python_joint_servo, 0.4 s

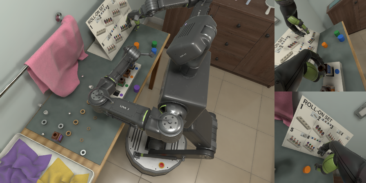R joints 58 105 -54 134 -113 69 -117, 351 -427 983, 0 1 -100, 91 -42 -1, 33, tips 15 23 124, 23 71 125, 6 71 125, -10 41 66, -21 39 60. L joints 79 -8 -91 99 52 -60 40, 304 -248 899, 5 -6 -100, -29 95 -7, 18, tips 15 -28 124, 24 -60 125, 5 -63 124, -10 -43 56, -22 -42 51. Torso joints 384. Base. Camera 141 491 1836, 7 -49 -87, -97 -25 6
right.servo_j([1.006, 1.834, -0.939, 2.340, -1.977, 1.200, -2.038])
right.gripper.move(0.033)
right.move_thumb(0.015, 0.023, 0.124)
right.move_index(0.023, 0.071, 0.125)
right.move_middle(0.006, 0.071, 0.125)
right.move_ring(-0.010, 0.041, 0.066)
right.move_little(-0.021, 0.039, 0.060)
left.servo_j([1.372, -0.139, -1.591, 1.736, 0.906, -1.050, 0.706])
left.gripper.move(0.018)
left.move_thumb(0.015, -0.028, 0.124)
left.move_index(0.024, -0.060, 0.125)
left.move_middle(0.005, -0.063, 0.124)
left.move_ring(-0.010, -0.043, 0.056)
left.move_little(-0.022, -0.042, 0.051)
torso.move(0.384)
base.move(0.000, 0.000, 0.000)

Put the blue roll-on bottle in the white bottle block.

right.move_index(0.024, 0.070, 0.125)
right.move_middle(0.006, 0.071, 0.126)
right.move_ring(-0.010, 0.041, 0.065)
right.move_little(-0.021, 0.039, 0.059)
left.servo_j([1.371, -0.132, -1.591, 1.743, 0.907, -1.050, 0.704])
left.gripper.move(0.003)
left.move_thumb(0.016, -0.045, 0.119)
left.move_index(0.021, -0.053, 0.122)
left.move_middle(0.005, -0.051, 0.119)
left.move_ring(-0.011, -0.043, 0.055)
left.move_little(-0.021, -0.042, 0.051)
